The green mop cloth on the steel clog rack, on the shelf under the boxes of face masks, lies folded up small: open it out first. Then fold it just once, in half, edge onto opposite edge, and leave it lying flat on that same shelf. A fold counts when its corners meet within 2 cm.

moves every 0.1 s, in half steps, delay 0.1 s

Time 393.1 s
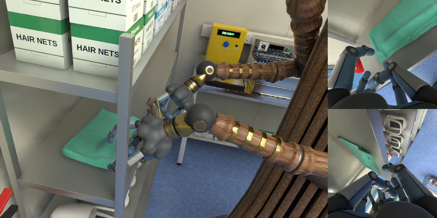C533 R514648455436564457556500417001t500534622i512500679m500554679r456500679e662588495 L488641403425565516521500598018t500466622i545500679m500428679r483500679e641613373

hold
L492498501498500496500
L479498505497500491500
L466498510498502486500
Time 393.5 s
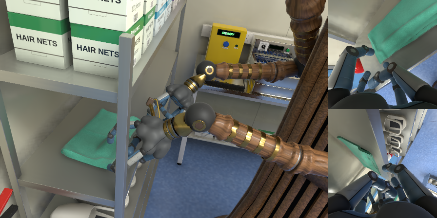C533 R514648455437564457556500417000t500534622i512500679m500554679r456500679e662588495 L486641403427566515521501598018t500466622i545500679m500428679r483500679e638611376

L458502512497502481500
L453504511496500478500
L454506510495500479500
L464512506494502481500
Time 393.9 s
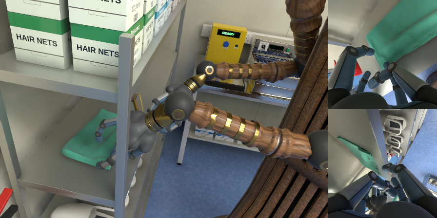C533 R514648455437564457556500417000t500534622i512500679m500554679r456500679e662588495 L476643406437577514522500598018t500466622i545500679m500428679r483500679e621602386

L474518506495500482500
L488518504
L500514500
L506512499
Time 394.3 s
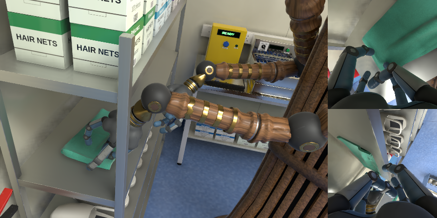C533 R514648455437564457556500417000t500534622i512500679m500554679r456500679e662588495 L471648407446583512522500597018t500466622i545500679m500428679r483500679e613597388

L504508501
hold
L503502500
hold
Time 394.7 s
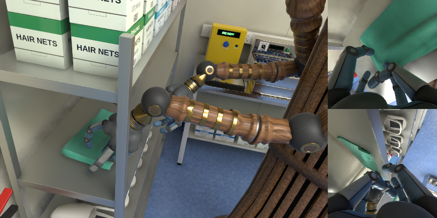C533 R514648455437564457556500417000t500534622i512500679m500554679r456500679e662588495 L471649407445583512522500597018t500466622i545500679m500428679r483500679e613597388

hold
L503498500
hold
hold
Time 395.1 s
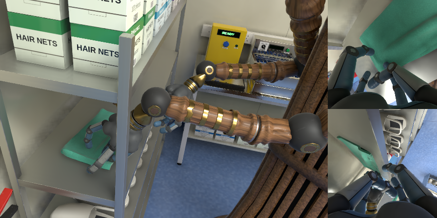C533 R514648455437564457556500417001t500534622i512500679m500554679r456500679e662588495 L471650407445583512522500597018t500466622i545500679m500428679r483500679e613598388

L502498501
L500498503
L499498504
L498498506
